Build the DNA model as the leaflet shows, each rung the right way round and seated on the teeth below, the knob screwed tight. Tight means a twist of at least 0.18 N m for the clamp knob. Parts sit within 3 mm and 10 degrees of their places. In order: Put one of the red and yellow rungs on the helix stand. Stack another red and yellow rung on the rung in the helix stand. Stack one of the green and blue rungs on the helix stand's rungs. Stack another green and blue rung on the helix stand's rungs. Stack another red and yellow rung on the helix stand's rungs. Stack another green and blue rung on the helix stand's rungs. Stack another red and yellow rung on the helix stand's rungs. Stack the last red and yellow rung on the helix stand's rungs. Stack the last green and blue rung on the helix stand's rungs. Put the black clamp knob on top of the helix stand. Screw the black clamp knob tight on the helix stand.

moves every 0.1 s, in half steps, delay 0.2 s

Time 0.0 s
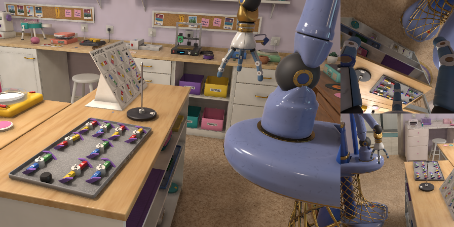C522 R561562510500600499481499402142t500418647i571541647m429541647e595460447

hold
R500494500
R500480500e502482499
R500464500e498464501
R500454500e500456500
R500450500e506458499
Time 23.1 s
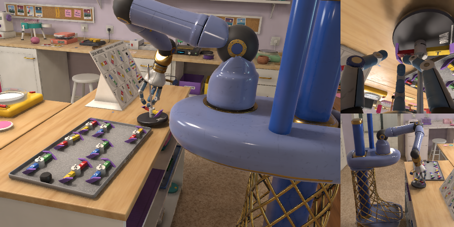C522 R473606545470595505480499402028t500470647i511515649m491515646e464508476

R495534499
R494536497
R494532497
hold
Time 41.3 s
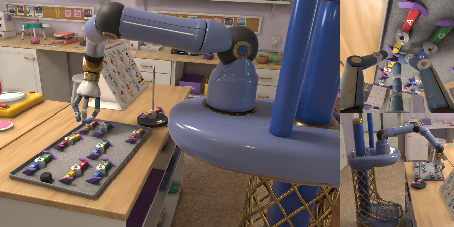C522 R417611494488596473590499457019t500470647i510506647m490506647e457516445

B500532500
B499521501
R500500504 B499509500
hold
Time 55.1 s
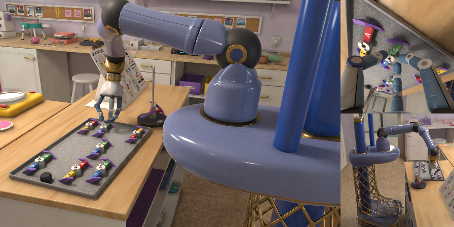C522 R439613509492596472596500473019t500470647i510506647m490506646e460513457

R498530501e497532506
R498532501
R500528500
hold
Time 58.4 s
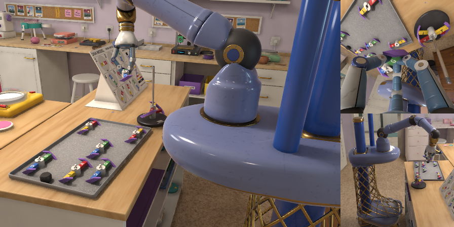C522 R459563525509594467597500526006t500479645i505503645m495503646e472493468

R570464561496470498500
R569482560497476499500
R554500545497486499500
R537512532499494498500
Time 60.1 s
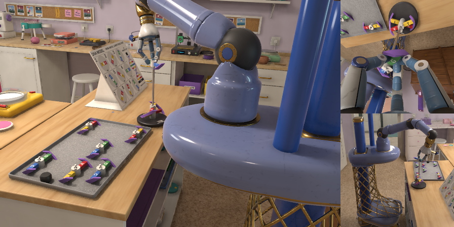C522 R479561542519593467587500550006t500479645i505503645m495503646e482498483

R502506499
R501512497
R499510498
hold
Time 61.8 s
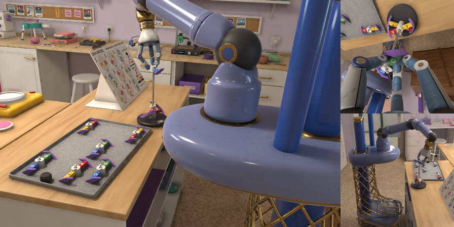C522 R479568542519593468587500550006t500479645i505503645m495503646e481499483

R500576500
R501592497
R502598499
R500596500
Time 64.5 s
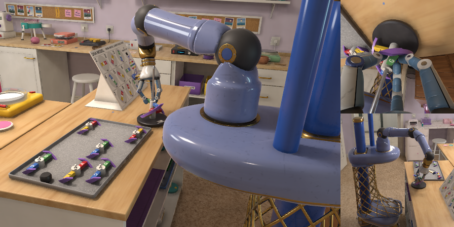C522 R480604542516593467590500544018t500471646i509505646m490505647e479517488

R460450511500498500500
R429464513499492498500
R428482475500476500500t500499501
R442496427501460502500
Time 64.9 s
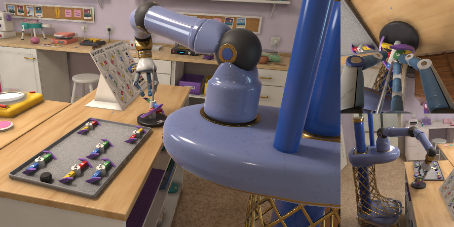C522 R470594543518593468587500549018t500471646i510506646m490505647e480517488

R458500404503450501500
R474504399502442499500e436456385
R482508400500438500500e448460382
R483508402501440502500e463460388
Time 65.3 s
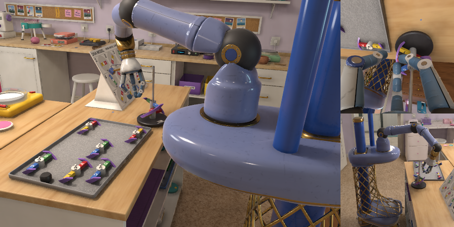C522 R462595525527593477566500575019t500470647i510506646m490505647e466508467

R482510400501438502500e474460386
R481510398500438500500
R479510399500440500500
R479506399500438500500
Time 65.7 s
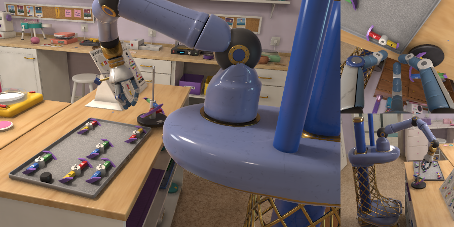C522 R459597504533594491525500597019t500470647i510506646m490505647e460499442

R481506398500438500500
R482508397501440502500
R482508400499440503500e525472407
R479506399498440501500e530476411
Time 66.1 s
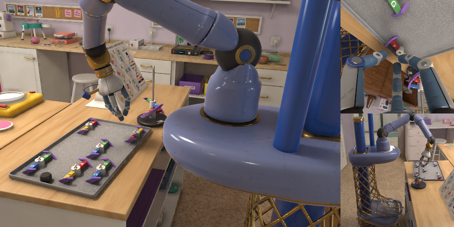C522 R454599482532595508479499598019t500470647i510506646m490505647e463490420

R480506401500442500500
R482508400498440501500
R484510401498440501500
R485512402498440501500
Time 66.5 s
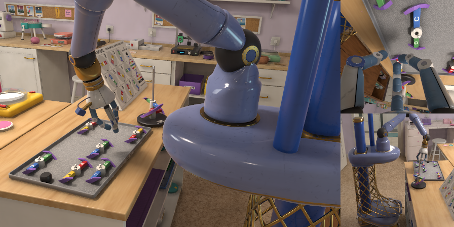C522 R450601460524595520437500577019t500470647i510506646m490505647e471484403

R484512401498440501500
R483512402498442501500
R483522406498454501500
R485536414498468501500
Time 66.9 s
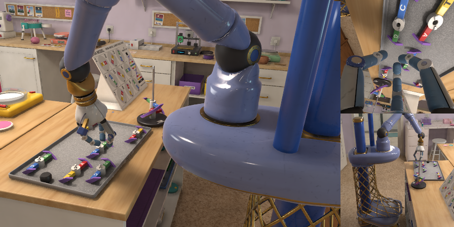C522 R446603439512595528409499541019t500470647i510506646m490505647e479481390

R491542448498484501500
R496542481e486530487
R500526500
hold
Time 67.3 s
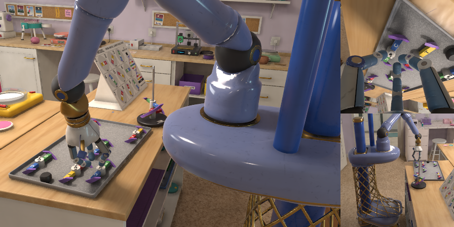C522 R444613427507595529404499527019t500470647i510506646m490505647e480487384

R500500500
hold
R500502500
R500516500499498498500
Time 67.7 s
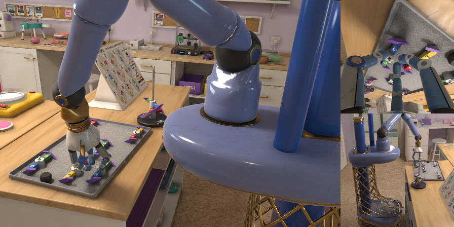C522 R443613427507596529404499527019t500470647i510506646m490505647e479487384

R502530499497498499500
R502534499
R503528501
R503516501
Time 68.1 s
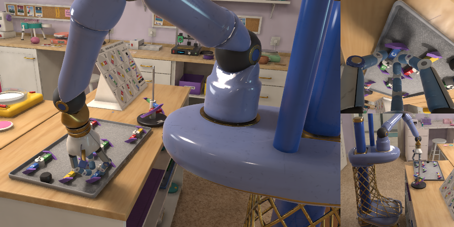C522 R444619427507596528404500526019t500470647i510506646m490505647e476491385

hold
hold
hold
Rt500506500i496498500m504498500
hold
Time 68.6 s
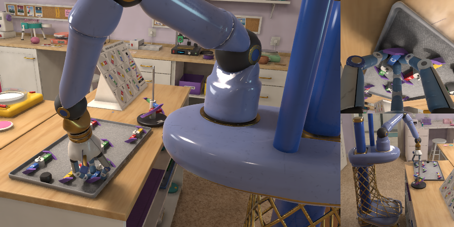C522 R444621427507596528403500526019t500470647i510506646m490505647e475492385

Rt500506500i496498500m505498500
Rt500506500i496498500m505498500
Rt500501500i498499500m502499500
R500496500t500509496i489493493m512493492
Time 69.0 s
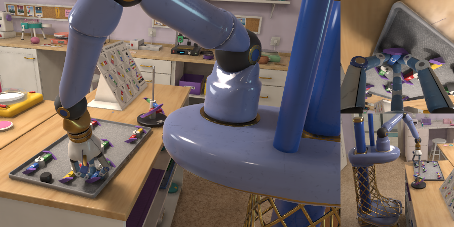C522 R444621427507596528403500526011t500476647i507504647m493504648e475492385

R500482500t500517491i479488483m522488482
R500466500t500524487i472484475m528484474
R500452500m527485476
R500448500i473485477m527485477
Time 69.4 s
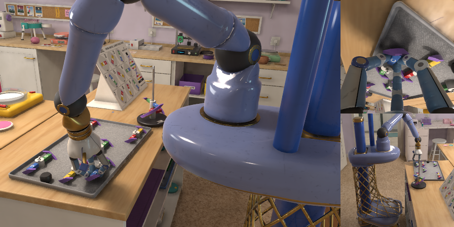C522 R444617427507596527403499526006t500478646i505502646m495502646e477489385

R500466500t500522489
hold
hold
hold
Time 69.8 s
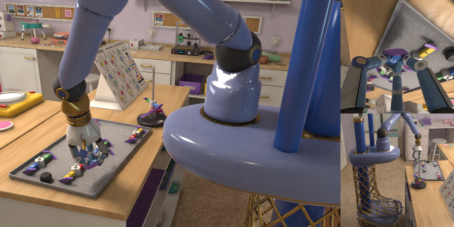C522 R444610426507596527403500526006t500478646i505502646m495502646e481484385

R506486522
R513470546502506499500
R517456569500518500500
R520448583500530500500
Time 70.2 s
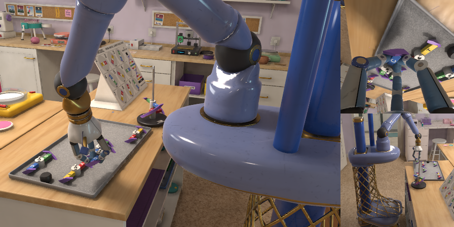C522 R446605433508596528405500530006t500478646i505502646m495502646e481481388

R521444589502540499500e500476537
R522444591502546499500e497484534
R523442593502548499500
R524440594503548498500
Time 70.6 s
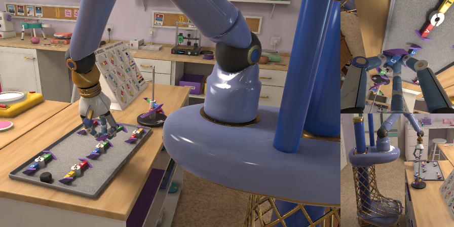C522 R450594450515596524416499554006t500478646i505502646m495502646e481475397

R527442591502550496500
R526446589501550497500
R524448590502548499500
R525446592502548499500
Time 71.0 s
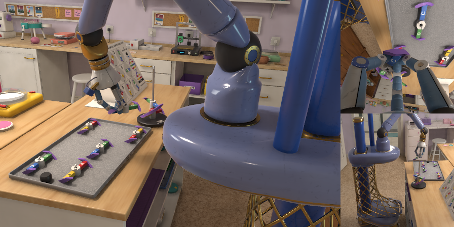C522 R456581470524596517442500581006t500478646i505502646m495502646e479472408

R524446594502548499500e478510554
R523446595501548497500
R524444594501548497500
R526446593502548499500
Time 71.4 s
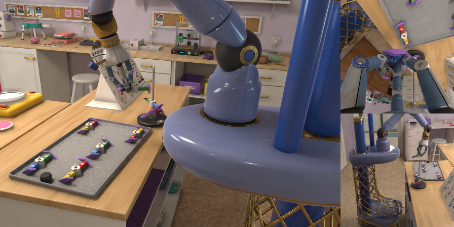C522 R462568493530595506480500598006t500478646i505502646m495502646e475473421

R529448594502548499500
R527452595501548497500
R527462600499548498500e491536597
R530472605500544500500e499542607
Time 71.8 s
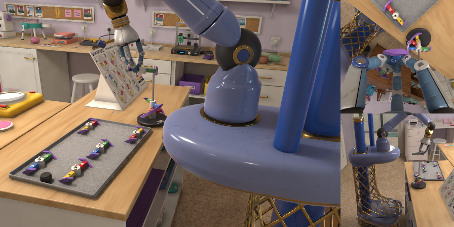C522 R467557511532595496513499599006t500478646i505502646m495502646e472477440

R531484602502536499500e510542605
R529496594502526499500e517540598
R522508570501514502500e516534572
R514518548
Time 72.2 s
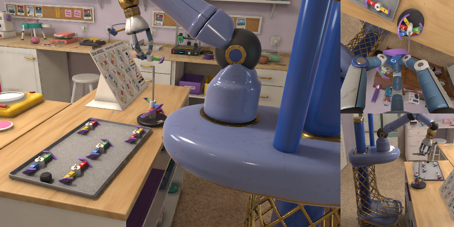C522 R474553533531594487541499591006t500478646i505502646m495502646e473486463

R507526524
R503528510
R501518502
R500506500
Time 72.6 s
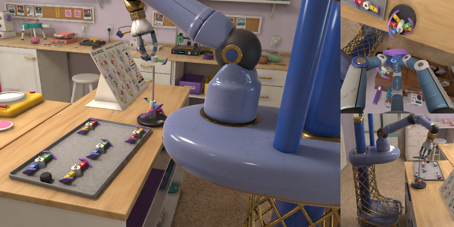C522 R476558540529595487543500591006t500478646i505502646m495502646e475491470

hold
hold
R496504500499500498500
R494510501498500497500
R497510502
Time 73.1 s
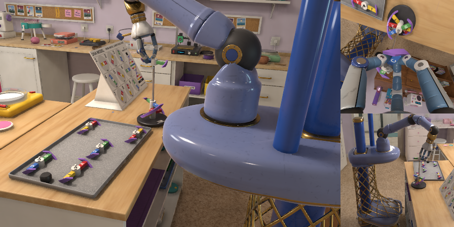C522 R476559540530595487542499591006t500478646i505502646m495502646e474492470

R500508500
hold
hold
R500500500
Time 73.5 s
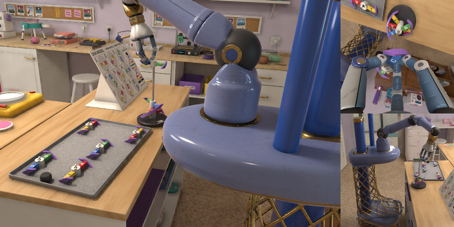C522 R475561540531594486542499591006t500478646i505502646m495502646e474493471

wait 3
R501502497
R502508499
R500512500
R500508500
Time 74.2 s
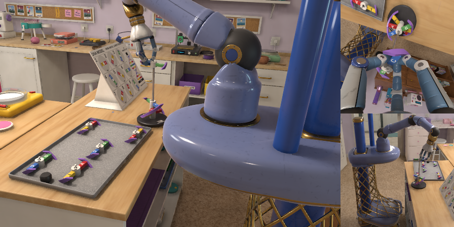C522 R475563540531594486542499591006t500478646i505502646m495502646e474493470

R500502500
hold
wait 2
R498500501
R498510501
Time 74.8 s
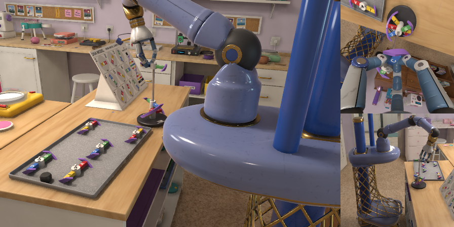C522 R475563540531594486542499591006t500478646i505502646m495502646e474494470

R498520501
R498516501
hold
hold
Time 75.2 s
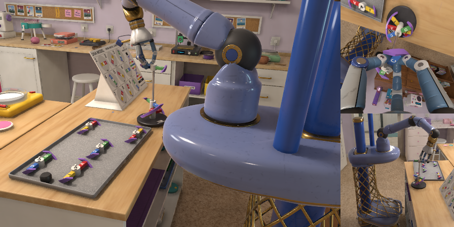C522 R475566540531594486542500591006t500478646i505502646m495502646e473495471

hold
R499522503
R499546503503498501500
R500566500
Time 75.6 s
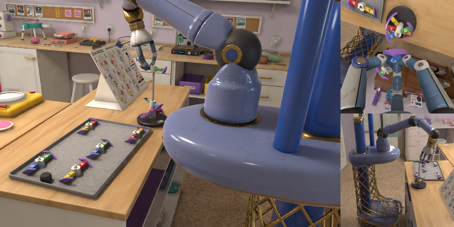C522 R475568540531594486542499591006t500478646i505502646m495502646e473496471

R501580497
R501588497501500502500e484542505
R499586498
R500564500501498502500
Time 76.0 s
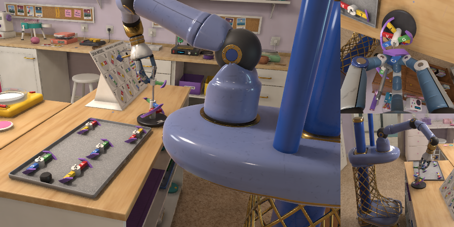C522 R475585540530594487542499591005t500478646i505502646m495502646e470503472

R500544500
R499528498
R500518500501502502500
R503510501501508502500
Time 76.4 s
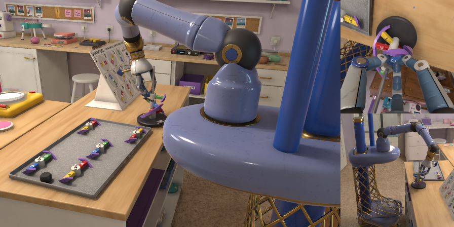C522 R475597540530595488541499591005t500478646i505502646m495502646e469509473

R504506502500514500500
R502502503500510500500
R501500502
hold
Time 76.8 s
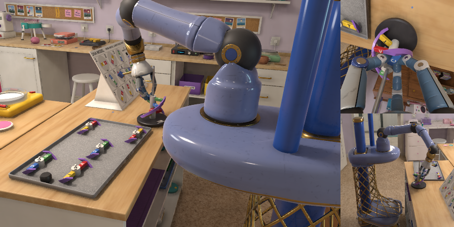C522 R476598540529595486547499588005t500478646i505502646m495502646e470510475

hold
Rt500504497i490494492m511494492
Rt500489499i505503501m495503501
Rt500490498
Rt500490498
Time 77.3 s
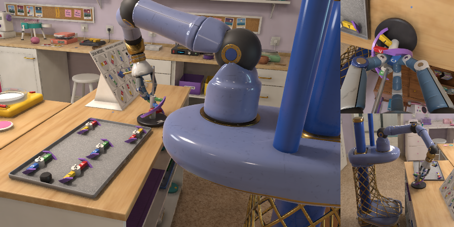C522 R476598540528595486547499588007t500477646i506502646m495502646e470510475

Rt500495501
Rt500500502i501501500m499501500
Rt500503502
Rt500504501
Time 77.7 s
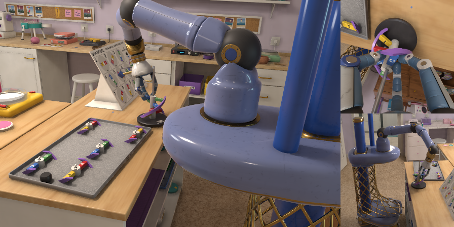C522 R476598540528595486547499588021t500466644i510505647m490505647e470510475

hold
hold
hold
R497476499
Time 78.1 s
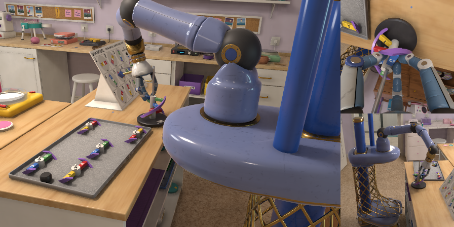C522 R476598540528595486547499588019t500470646i510506646m490506646e470510475

R489454497
R458454487500504500500
R425466474500508500500
R423484447499516498500e478502466
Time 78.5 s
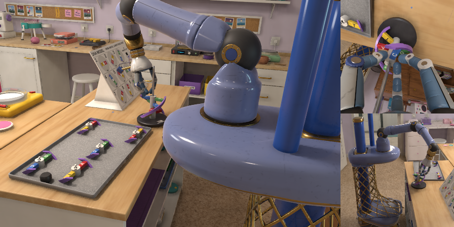C522 R471591539528595486548499588019t500470646i510506646m490506646e470506473

R438498425500528500500e472496451
R458508416499536503500e475486445
R472514412498538501500
R477516412500538500500
